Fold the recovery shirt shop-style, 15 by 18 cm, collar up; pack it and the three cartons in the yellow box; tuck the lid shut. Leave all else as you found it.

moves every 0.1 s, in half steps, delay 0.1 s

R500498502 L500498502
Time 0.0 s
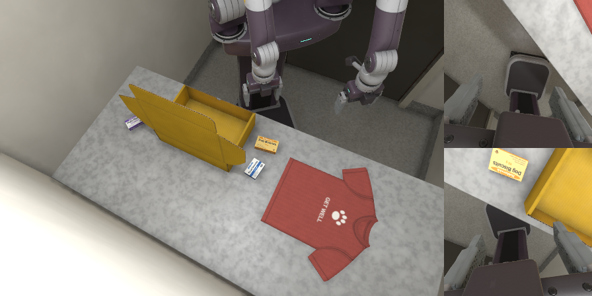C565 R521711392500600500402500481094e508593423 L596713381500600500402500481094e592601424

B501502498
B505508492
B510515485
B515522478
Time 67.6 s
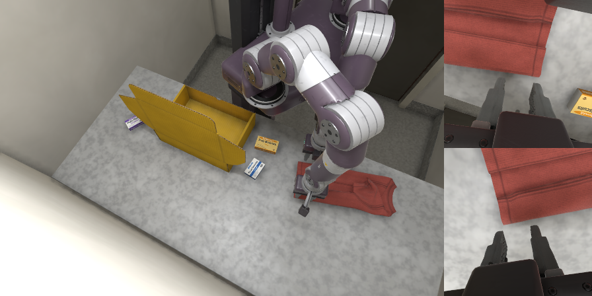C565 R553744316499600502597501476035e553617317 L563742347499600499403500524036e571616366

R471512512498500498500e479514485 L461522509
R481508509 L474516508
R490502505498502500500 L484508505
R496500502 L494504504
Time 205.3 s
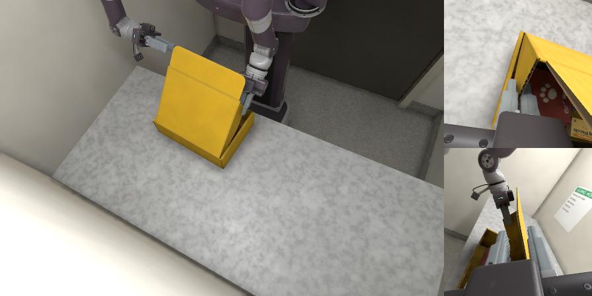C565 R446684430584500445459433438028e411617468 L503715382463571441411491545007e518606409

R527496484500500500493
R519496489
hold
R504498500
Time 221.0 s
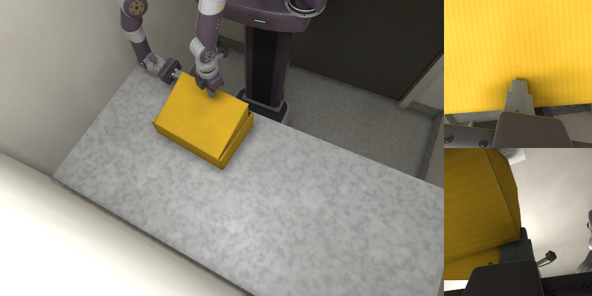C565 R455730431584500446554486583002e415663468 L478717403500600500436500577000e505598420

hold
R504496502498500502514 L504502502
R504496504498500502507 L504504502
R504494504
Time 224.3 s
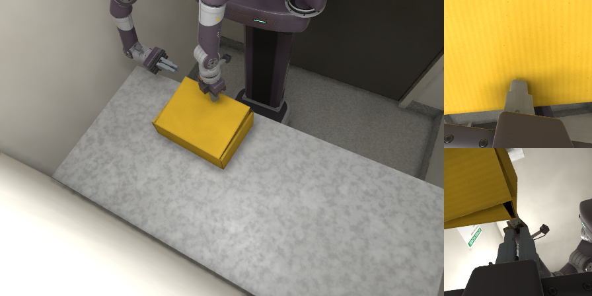C565 R441724440584500446554487583008e409658477 L479727406500600500436500577000e501605419

L504512502
L502506502
hold
hold
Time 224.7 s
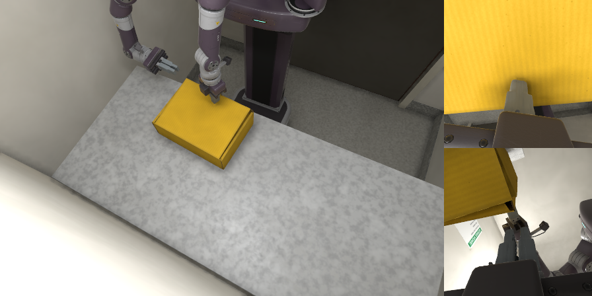C565 R441724440584500446554487583008e409658477 L480730406500600500436500577000e500607419

hold
L502502502
L502504502
L502508502
L502512502
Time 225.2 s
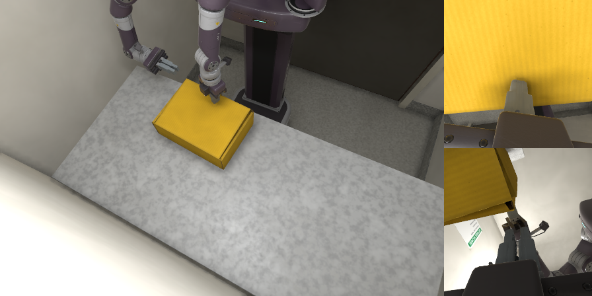C565 R441724440584500446554487583008e409658477 L480730406500600500436500577000e500607419

L504512502
L504512500
L504514502
L502514502
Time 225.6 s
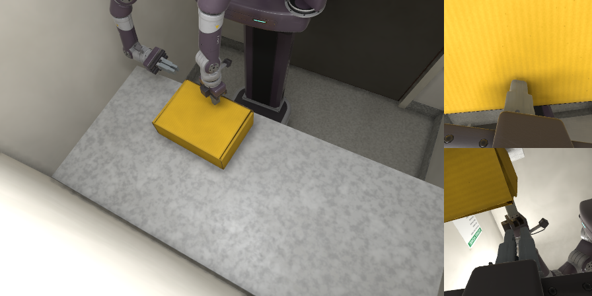C565 R441724440584500446554487583008e409658477 L480733406500600500436500577000e499610418

L502508502
L502504500
hold
hold
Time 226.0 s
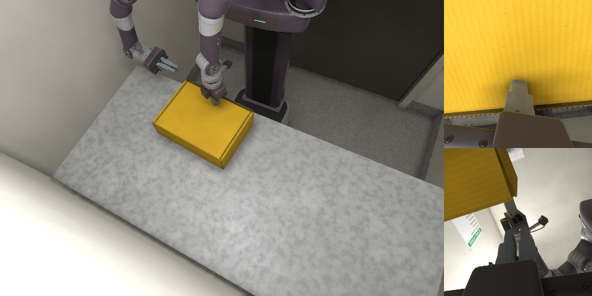C565 R441724440584500446554487583008e409658477 L480735406500600500436500577000e499612418

hold
L502496502
L502492502
L502484502
L504480500
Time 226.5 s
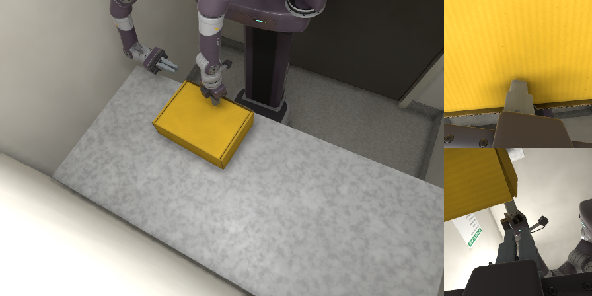C565 R441724440584500446554487583008e409658477 L480734406500600500436500577000e499611418

L504480500
L502478502
L502478502
L504480502
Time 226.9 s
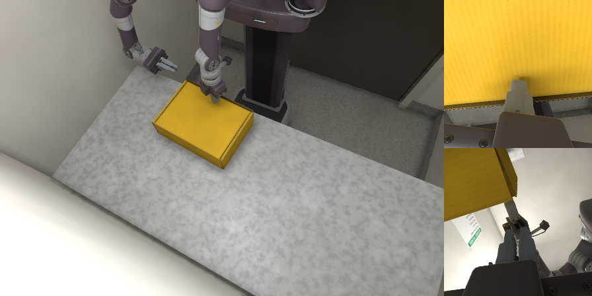C565 R441724440584500446554487583008e409658477 L480730406500600500436500577000e500607419

L502484500
L502488500
hold
hold
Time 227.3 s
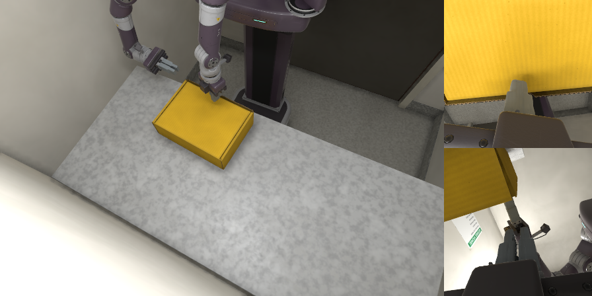C565 R441724440584500446554487583008e409658477 L480727406500600500436500577000e501604420

hold
R500492502500500500506 L504490502500500500514
R498486506502500498513 L506482502500500500517
R495476508504500498500 L510470501
R489464511506500496515 L514458501500500500518
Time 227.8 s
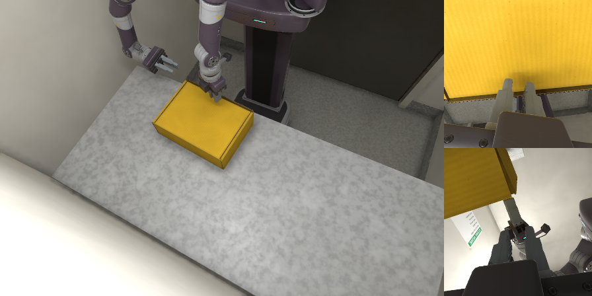C565 R441723440584500446554486583021e409656477 L480725406500600500436500577017e502603420

R485456513508500495500 L518446499
R485450515510500495510 L524442496500500500511
R485450515510500493500e485454511 L532444494502496500500e520474505
R485452513510500493509 L535448491502492500509e540460505
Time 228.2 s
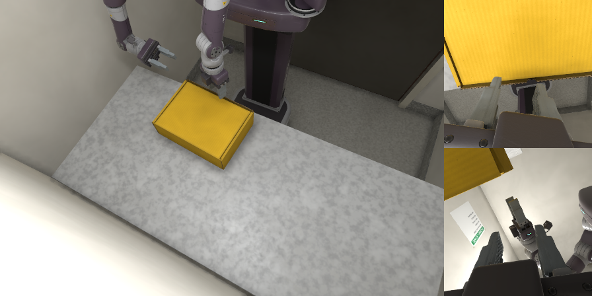C565 R437714443584501445554479582046e407647480 L484714406500600500436500577046e508593422

R485456511510498493500 L539454489500490500500
R487456511510498493509 L543460487500490500509
R487454513508500493500 L551462484500488500500
R487458513508500493508 L559466482500488498508
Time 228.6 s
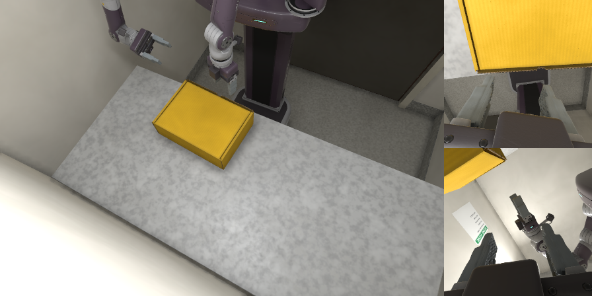C565 R433704445584501446552470580064e405638482 L491704403499600500431499572064e518585423

R489460511510500493500 L563470479500488498500
R491464511510500493506 L565472477500488498506
R493468509508500493500 L563478477500490498500
R494474506506500496500 L555486480500492498500
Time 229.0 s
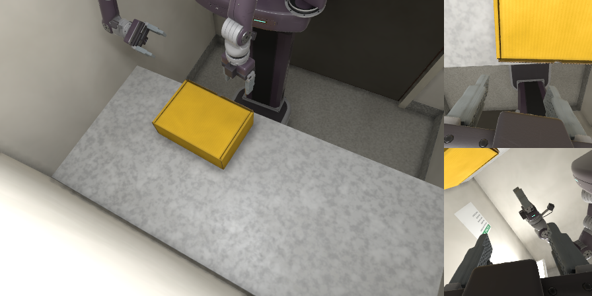C565 R430695448584501445551462577078e405631485 L504697399500600500424499565078e528579422

R498482506 L539492485
R498488504502498498500 L526496492498496500500
L514498497
R502498502500500500505 L506498500500500498505
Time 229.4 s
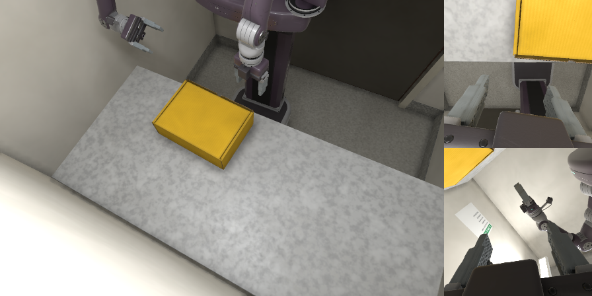C565 R429691449584500445550458576078e405628485 L513695395499600500421500562078e534577422

R504498502
L502500500500500500500
R504498502500500500497 L502500500500500500497
hold
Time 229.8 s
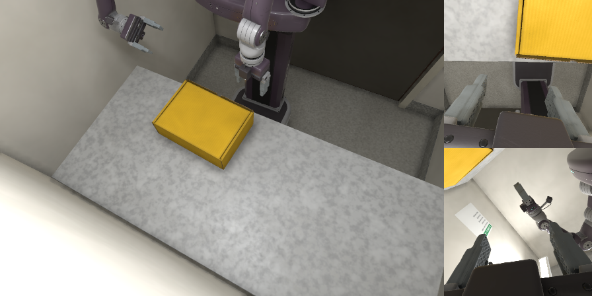C565 R429691449584500445550458576083e405628485 L513695395500600500422500562083e534577421

hold
L504498502
hold
hold
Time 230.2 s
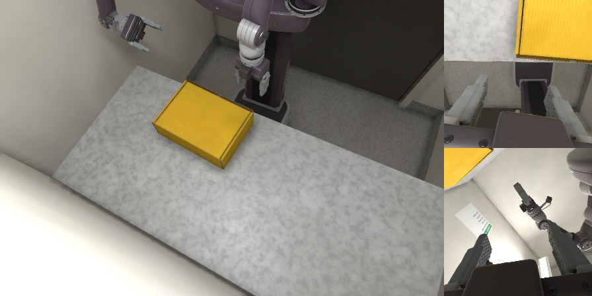C565 R429691449584500445550458576080e405628485 L513695395501600500422500562080e534577421

hold
hold
hold
hold
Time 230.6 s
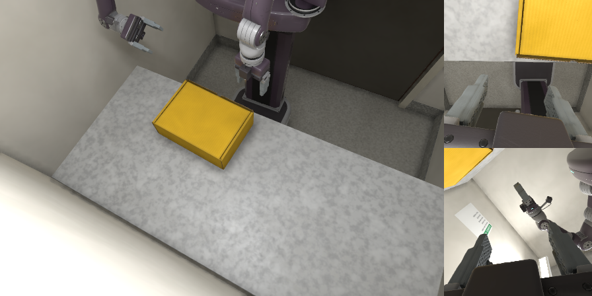C565 R429691449584500445550458576080e405628485 L513695395500600500422500562080e534577421

hold
hold
hold
hold
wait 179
done
